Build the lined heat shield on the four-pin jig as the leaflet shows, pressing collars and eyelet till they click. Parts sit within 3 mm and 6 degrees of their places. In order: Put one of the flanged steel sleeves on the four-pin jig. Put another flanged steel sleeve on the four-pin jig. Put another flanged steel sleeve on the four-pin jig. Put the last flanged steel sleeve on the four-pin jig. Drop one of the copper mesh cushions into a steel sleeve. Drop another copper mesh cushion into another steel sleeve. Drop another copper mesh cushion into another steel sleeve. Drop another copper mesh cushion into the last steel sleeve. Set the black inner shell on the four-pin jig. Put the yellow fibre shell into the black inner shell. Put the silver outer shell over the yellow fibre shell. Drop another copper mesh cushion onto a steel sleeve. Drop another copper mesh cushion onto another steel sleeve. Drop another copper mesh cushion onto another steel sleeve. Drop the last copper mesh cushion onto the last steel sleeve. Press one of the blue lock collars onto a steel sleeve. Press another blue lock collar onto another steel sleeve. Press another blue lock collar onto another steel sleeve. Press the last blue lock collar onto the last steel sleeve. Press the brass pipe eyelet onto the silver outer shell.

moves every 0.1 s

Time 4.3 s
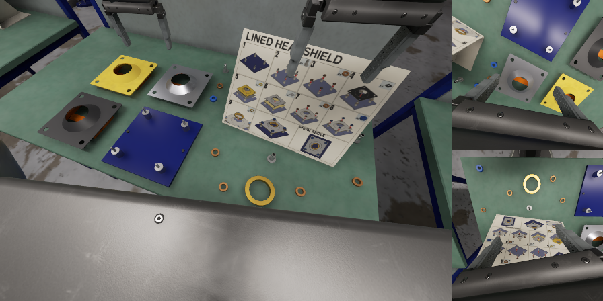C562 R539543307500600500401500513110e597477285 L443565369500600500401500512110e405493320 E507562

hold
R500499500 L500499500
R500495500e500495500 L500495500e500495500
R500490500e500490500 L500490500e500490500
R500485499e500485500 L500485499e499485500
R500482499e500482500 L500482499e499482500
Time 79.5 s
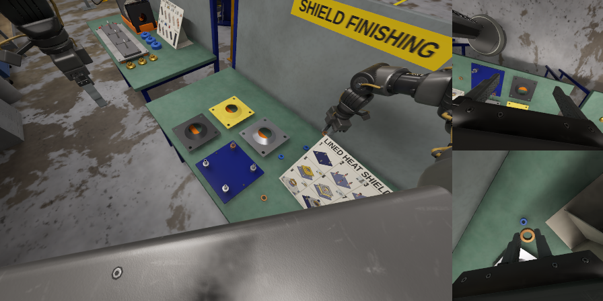C558 R616652367500600500499500400029e627552315 L400579350500600500436500577110e383496291 E490558

R450481518
R447490508e479494518
R445497499e481497516
R445503492e482502515
R445505488e482505513
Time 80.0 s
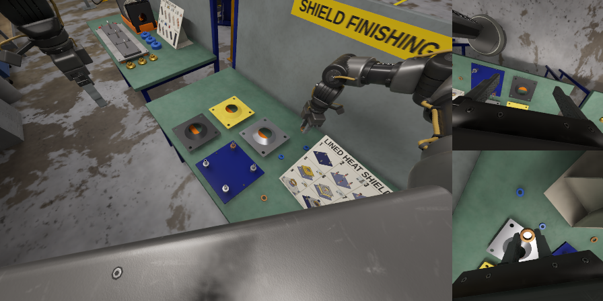C558 R587648370501600500499500400029e616550324 L400579350500600500436500577110e384496291 E490558

R445507487e480507513
R445507487e477506514
R444507487e473508516
R444506487e470506516
R444507486
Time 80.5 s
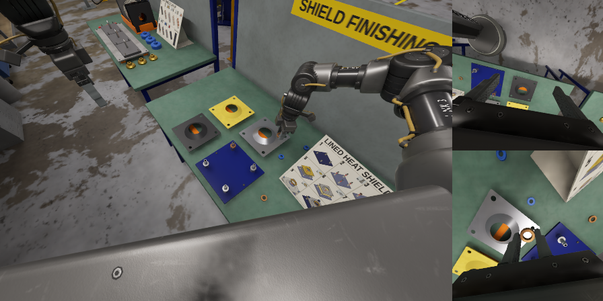C558 R558651364501600500499500400029e604553332 L400579350500600500436500577110e384496290 E490558

R445507486
R445506487
R445506487
R445507487e456508512
R445507487500500501500e455507510
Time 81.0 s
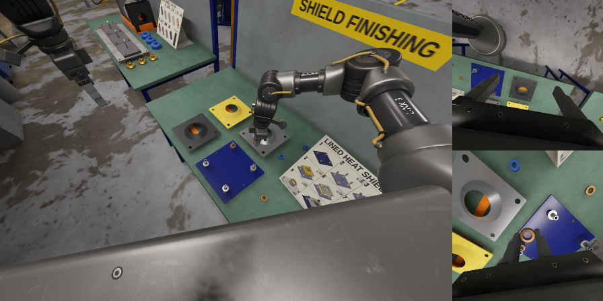C558 R530655357500600500499500400029e583558339 L400579350500600500436500577110e384496290 E490558

R445507487
R444506486
R445506487
R445506487
R445507487
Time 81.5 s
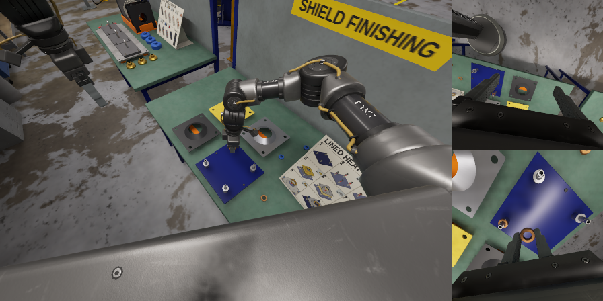C558 R505658351500600500499500400029e558563342 L400579350500600500436500577110e384496291 E490558

R444506487
R445507486e445504491
R446507486e446505487
R453505489
R465504492
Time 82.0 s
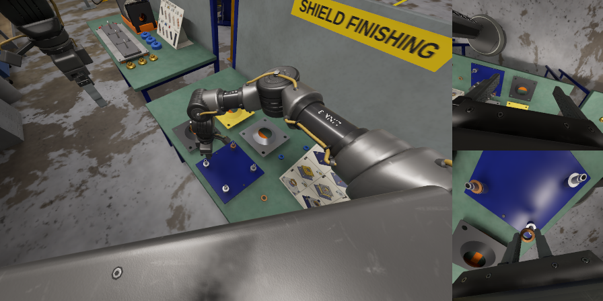C558 R476662345500600500499500400029e532567336 L400579350500600500436500577110e384497291 E490558

R479502495
R491501497
R498500499
R500500500
hold
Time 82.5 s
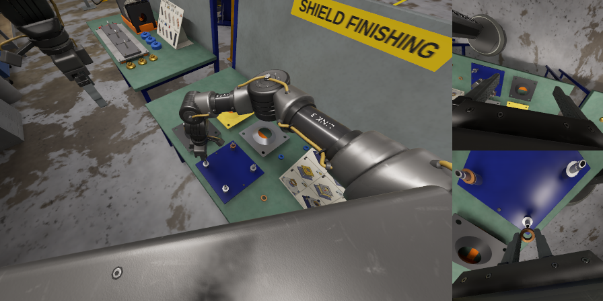C558 R471663344500600500499500400029e525568334 L400579350500600500436500577110e383497291 E490558

hold
hold
hold
hold
hold
hold
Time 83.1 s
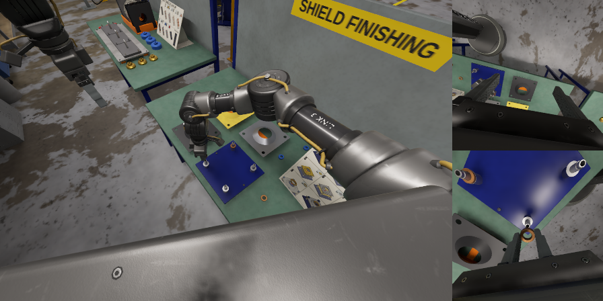C558 R471662344500600500499500400029e526568334 L400579350500600500436500577110e383497291 E490558

hold
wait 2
R501509499
R502518499
R502522499
R501520500
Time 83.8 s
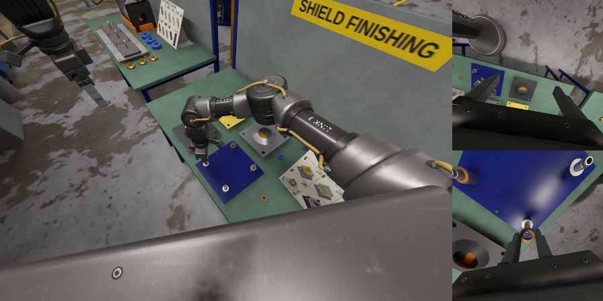C558 R472668344500600500499500400029e525572333 L400579350500600500436500577110e383497291 E490558

R500516500
R501513500
R501513500
R500515500
R500516499
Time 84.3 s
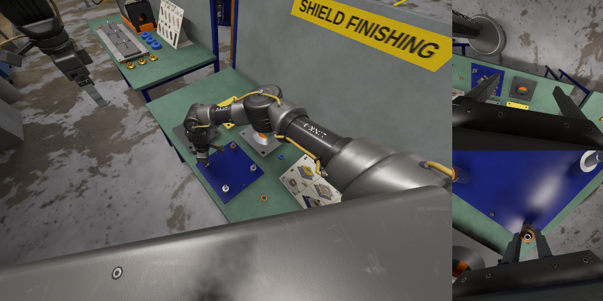C558 R472676344500600500499500400029e524577331 L400579350500600500436500577110e383497291 E490558

R500516500
R501511500
R501505500
hold
hold
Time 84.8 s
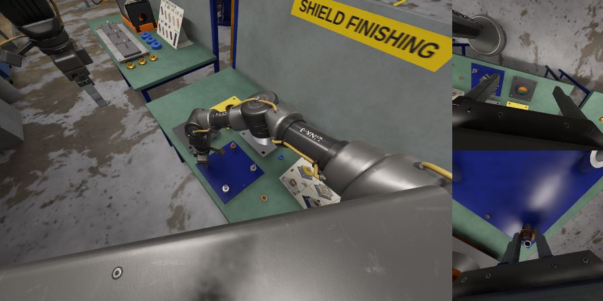C558 R472681344500600500499500400029e523580329 L400579350500600500436500577110e384497291 E490558

R500500500500500500515
R500500500500500500513
hold
hold
R500498499
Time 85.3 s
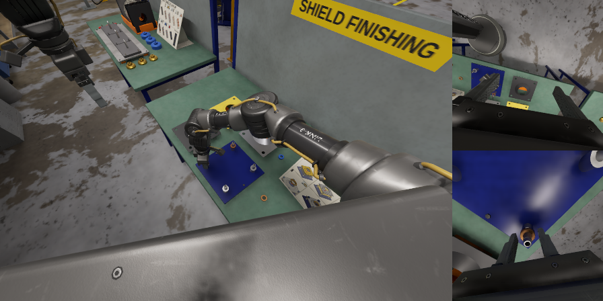C558 R472681344500600500499500400042e522580329 L400579350500600500436500577110e383497291 E490558

R500489499
R501477500500500500509
R507463502e513472516
R515456503e521468519
R531463507
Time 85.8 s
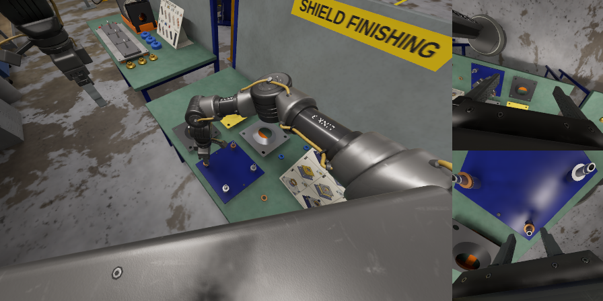C558 R475667344500600500499500400051e528570335 L400579350500600500436500577110e384496290 E490558

R545474510
R554483512
R556486512
R555486512
R554487512e552485505
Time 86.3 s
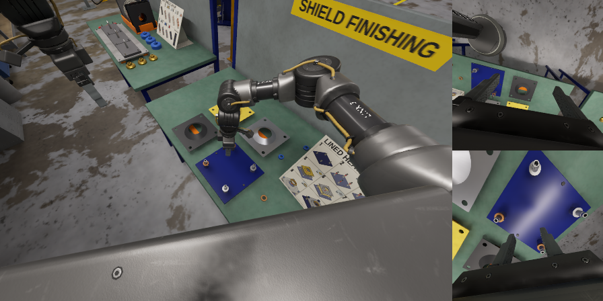C558 R499657349499600500499500400051e554563341 L400579350500600500436500577110e383496290 E490558

R554486512
R555486512
R555486512
R554487512
R554487511
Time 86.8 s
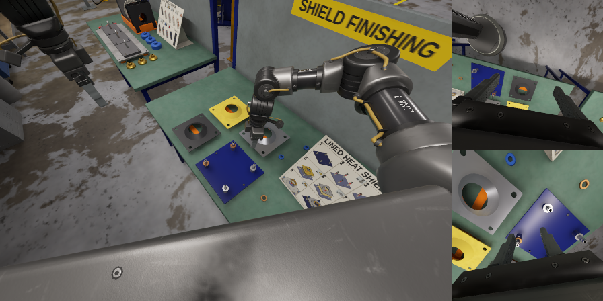C558 R530649356499600500499500400051e581556340 L400579350500600500436500577110e383496290 E490558

R554486512e542484490
R554486512
R554486512500500499500
R554487511
R554486512
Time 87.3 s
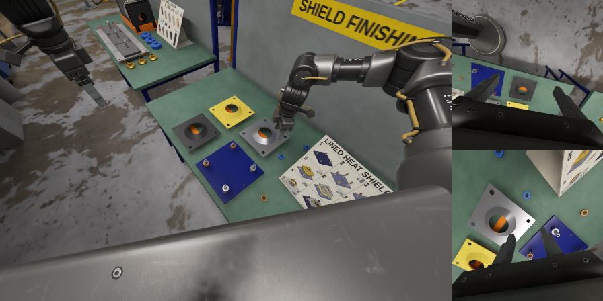C558 R556643362500600500499500400051e603549332 L400579350500600500436500577110e384496291 E490558

R554487511
R555488511
R555490508e530490481
R556492506
R557496503
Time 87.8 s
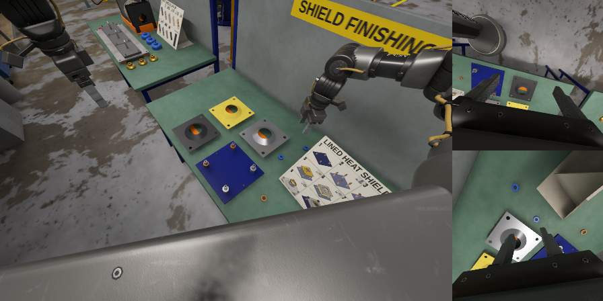C558 R587638366500600500499500400051e619546322 L400580350500600500436500577110e383497291 E490558

R557500498
R557503493
R553508487
R550514479
R546517473
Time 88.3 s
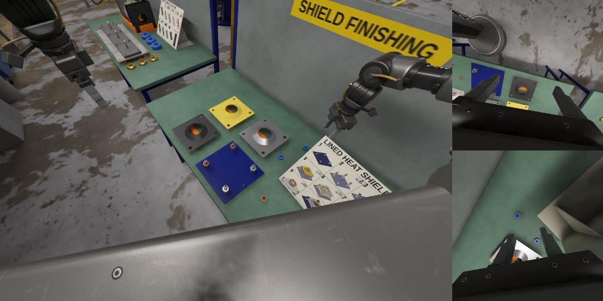C558 R614642359500600500499500400051e632548309 L400580350500600500436500577110e383497291 E490558

R543520469
R541521468
R540523466
R540523466
R540522466
